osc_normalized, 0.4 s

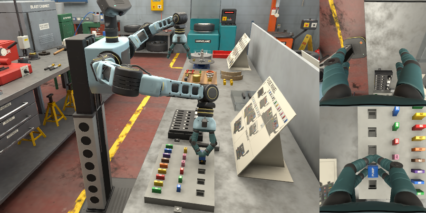R 483 -449 937, -5 -42 -91, -99 10 0, 0, tips 19 -3 130, 19 6 132, -19 18 131, -19 -17 131. L 381 308 1129, 0 0 -100, 99 -11 -1, 112, tips 19 66 131, 19 -66 131, -19 -66 131, -19 66 131. Base. Camera 396 -1248 1473, -8 91 -40, 100 8 -1

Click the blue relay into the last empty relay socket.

[-0.025, 0.446, 0.179, 0.000, 0.000, 0.000, 1.00, 0.000, 0.018, -0.020, 0.000, -0.021, -0.032, 0.000, -0.028, -0.029, 0.000, 0.024, -0.029, 0.000, 0.000, 0.000, 0.000, 0.000, 0.000, -1.00, 0.000, 0.000, 0.000, 0.000, 0.000, 0.000, 0.000, 0.000, 0.000, 0.000, 0.000, 0.000, 0.000, 0.000, 0.000]
